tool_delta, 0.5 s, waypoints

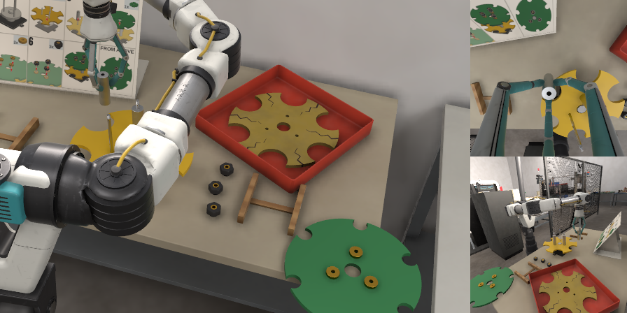R -263 990 1299, 0 100 1, 71 1 -71, 21, tips 0 -16 198, 15 9 199, -15 9 199. Base. Camera 1140, 5 68 73, 100 -7 0

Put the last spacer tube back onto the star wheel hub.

R413640386499499501486t500513496i482491494m519489493
